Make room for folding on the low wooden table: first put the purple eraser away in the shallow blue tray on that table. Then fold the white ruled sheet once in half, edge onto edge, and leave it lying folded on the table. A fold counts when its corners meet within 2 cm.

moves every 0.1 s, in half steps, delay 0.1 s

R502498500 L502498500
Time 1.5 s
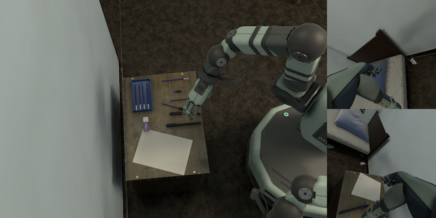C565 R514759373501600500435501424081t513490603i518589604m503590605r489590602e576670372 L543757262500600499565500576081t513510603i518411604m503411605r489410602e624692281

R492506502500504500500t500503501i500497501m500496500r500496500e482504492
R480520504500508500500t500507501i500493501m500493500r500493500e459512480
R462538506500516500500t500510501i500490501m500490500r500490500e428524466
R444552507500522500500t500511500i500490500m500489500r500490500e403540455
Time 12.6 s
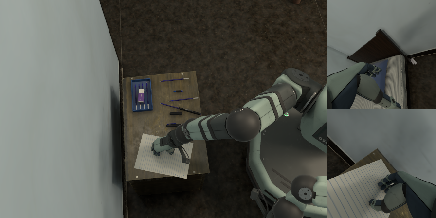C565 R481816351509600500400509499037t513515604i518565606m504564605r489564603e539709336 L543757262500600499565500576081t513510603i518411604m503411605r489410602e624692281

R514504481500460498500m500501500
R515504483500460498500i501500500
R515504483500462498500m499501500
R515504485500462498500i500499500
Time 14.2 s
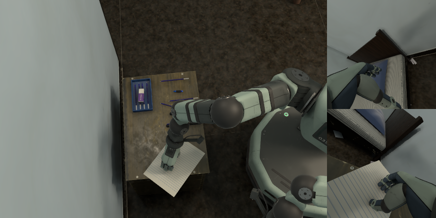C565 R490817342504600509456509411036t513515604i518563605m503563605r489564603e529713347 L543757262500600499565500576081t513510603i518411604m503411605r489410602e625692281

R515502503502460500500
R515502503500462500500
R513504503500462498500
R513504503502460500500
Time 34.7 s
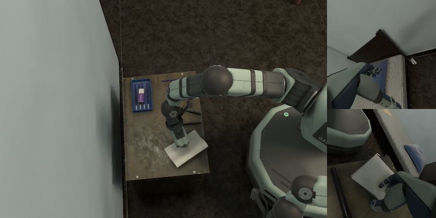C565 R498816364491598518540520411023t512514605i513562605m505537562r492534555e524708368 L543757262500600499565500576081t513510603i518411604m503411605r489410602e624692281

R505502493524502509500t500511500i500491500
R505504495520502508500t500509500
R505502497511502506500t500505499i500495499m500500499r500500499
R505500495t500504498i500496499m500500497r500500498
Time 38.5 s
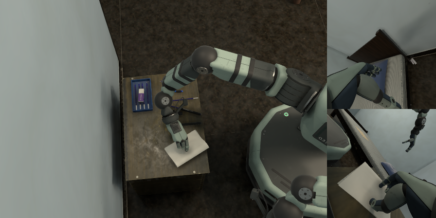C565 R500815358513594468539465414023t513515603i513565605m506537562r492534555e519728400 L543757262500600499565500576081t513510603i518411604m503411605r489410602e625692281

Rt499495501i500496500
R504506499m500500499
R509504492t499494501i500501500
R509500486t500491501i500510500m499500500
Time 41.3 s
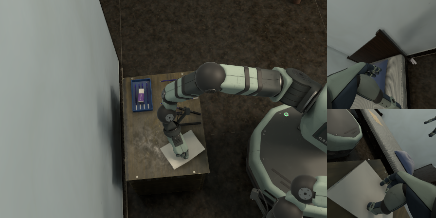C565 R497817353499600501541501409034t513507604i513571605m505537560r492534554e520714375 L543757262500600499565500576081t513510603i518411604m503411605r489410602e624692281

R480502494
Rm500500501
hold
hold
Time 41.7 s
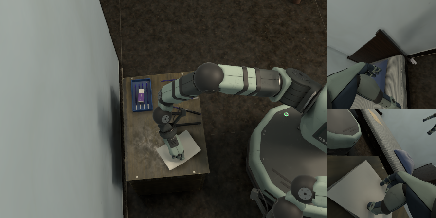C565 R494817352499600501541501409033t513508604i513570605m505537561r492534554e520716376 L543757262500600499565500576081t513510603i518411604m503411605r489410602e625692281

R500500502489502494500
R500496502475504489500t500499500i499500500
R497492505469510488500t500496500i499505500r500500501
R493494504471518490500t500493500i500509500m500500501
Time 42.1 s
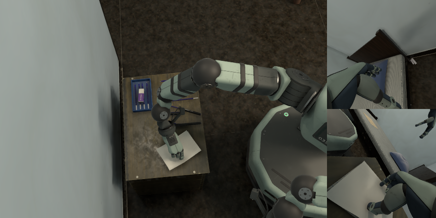C565 R494817351504599490539489409034t512507604i513570605m505537561r492534554e518719381 L543757262500600499565500576081t513510603i518411604m503411605r489410602e625692281

R491496504480528492500t500493500
R490498502487536495500t499492500
R492500500493540497500t499492500
R492502502498538498500t500492499
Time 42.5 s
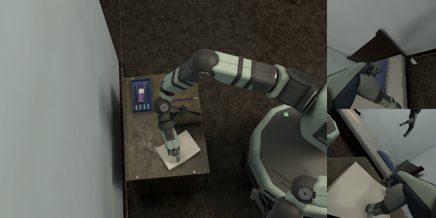C565 R492815351505597476519475405041t513504605i513578605m505537562r492534555e518722392 L543757262500600499565500576081t513510603i518411604m503411605r489410602e625692281

R495504503500524500500t500493499
Rt500494499
hold
Rt500494499
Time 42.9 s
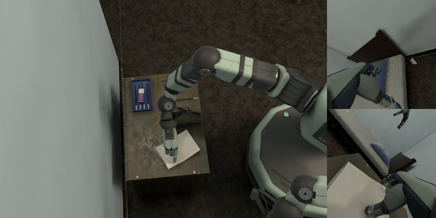C565 R491815351501597475505475403045t513500604i513578605m505537562r492534555e519720393 L543757262500600499565500576081t513510603i518411604m503411605r489410602e625692281

hold
R502504502500502500500
R500506498508510500500
R497510496516518501500
R497512496524516499500
R500512498528510498500t500497500
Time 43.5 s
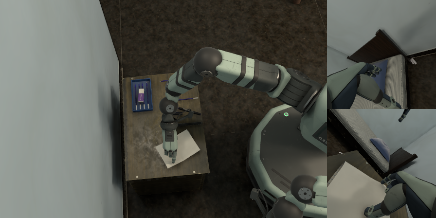C565 R490816350499599483497483402047t512498604i513578605m505537562r492534555e520717390 L543757262500600499565500576081t513510603i518411604m503411605r489410602e624692281

R502512498528504498500t500498500
R502510498524502499500
Rt501501500
R502502500504500501500
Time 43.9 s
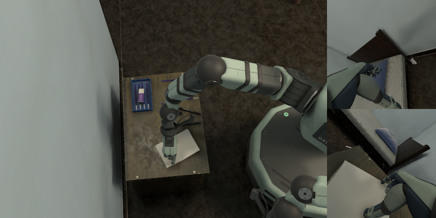C565 R490818350500600501495501400049t512496604i513578605m505537562r492534555e521712380 L543757262500600499565500576081t513510603i518411604m503411605r489410602e625692281

Rt501503500
hold
Ri500501501
Rt500501501
hold
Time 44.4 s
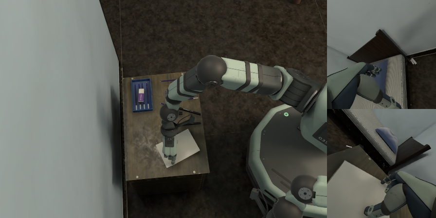C565 R490818350500600501495501400046t513499604i513578605m505537562r492534555e521711379 L543757262500600499565500576081t513510603i518411604m503411605r489410602e625692281

Rt499501500
Rt500503500i499500500
R502496502t500505500i500498500m500500498r500500499
R502476502m500500497r500500497
R505456503502498500500i501497500
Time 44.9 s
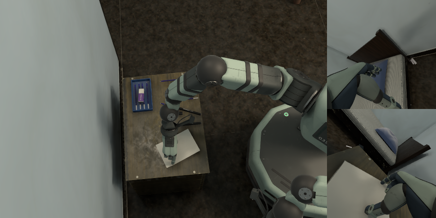C565 R490817350500600501495501400043t513502605i512577606m505537562r492534555e521711379 L543757262500600499565500576081t513510603i518411604m503411605r489410602e625692281

R516454509502488500500i500498500m500500497
R528470519502478500500t500496500i500503500m500500503r500499503
R535486523500470502500
R540494526500466500500m500500503
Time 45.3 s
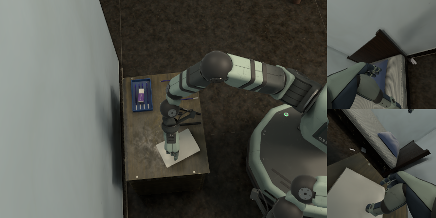C565 R493810352500600502503502400040t513504605i513576606m505537559r492534553e525705379 L543757262500600499565500576081t513510603i518411604m503411605r489410602e625692281

R545498528500464500500i500501499
R543500528500464500500
R537500523502464500500
R528504519502470500500
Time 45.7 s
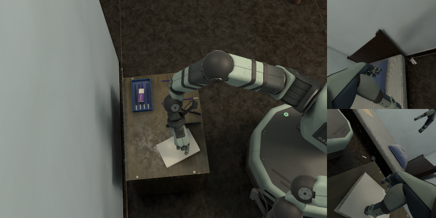C565 R501809358499600501528502404045t513500605i513578605m505537562r492533556e525704378 L543757262500600499565500576081t513510603i518411604m503411605r489410602e625692281

R521518514500482500500
R517530511500492500500
R509538506
R504534501
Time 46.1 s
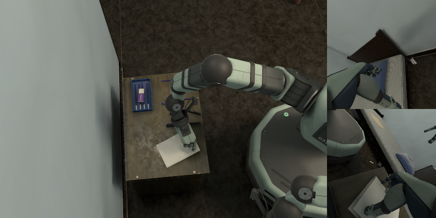C565 R506813361499600502542502409045t513500605i513579605m505537562r492533556e524707376 L543757262500600499565500576081t513510603i518411604m503411605r489410602e625692281

R502520500
hold
hold
hold
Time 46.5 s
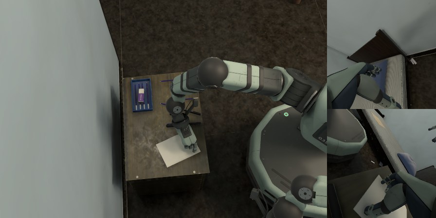C565 R506817361499600502542502409045t513500605i513578605m505537562r492533556e522710377 L543757262500600499565500576081t513510603i518411604m503411605r489410602e625692281

hold
R500480500i500500501
R502456502
R511432502
R524420505500504500500
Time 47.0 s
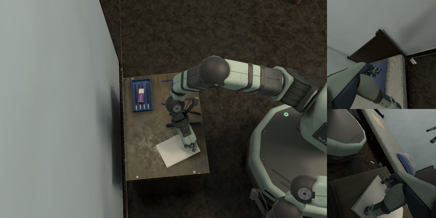C565 R506814361499600502542502409046t513500605i512579606m505537562r492533556e524707377 L543757262500600499565500576081t513510603i518411604m503411605r489410602e625692281

R543418509500512500500
R559422516498520498500
R567426517498522498500
R564432515498520498500
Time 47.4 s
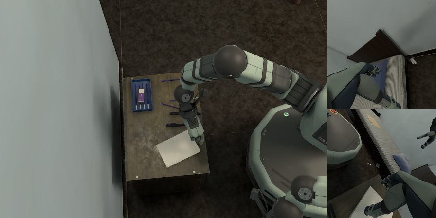C565 R514797363499600501535501406045t513500605i512578606m505537562r492533556e534693376 L543757262500600500565500576081t513510603i518411604m503411605r489410602e625692281

R553448511500516500500
R537464509500512498500e535474491
R520480506500506498500e514490491
hold
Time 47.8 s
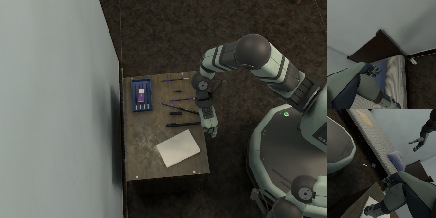C565 R525786365500600500523500403045t513500605i513578606m505537562r492533556e546682375 L543757262500600499565500576081t513510603i518411604m503411605r489410602e624692281

hold
R502500500
hold
hold
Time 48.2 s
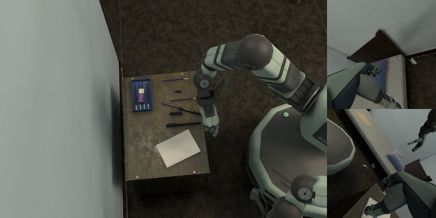C565 R526785366500600500522500402045t513500605i513578606m505537562r492533556e546682375 L543757262500600499565500576081t513510603i518411604m503411605r489410602e624692281

hold
hold
hold
hold
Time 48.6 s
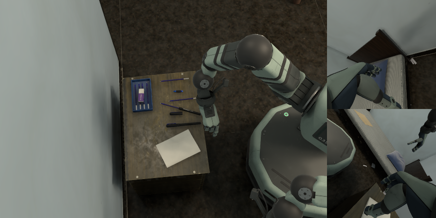C565 R526785366500600500522500402045t513500605i513578606m505537562r492533556e546682375 L543757262500600499565500576081t513510603i518411604m503411605r489410602e624692281

done
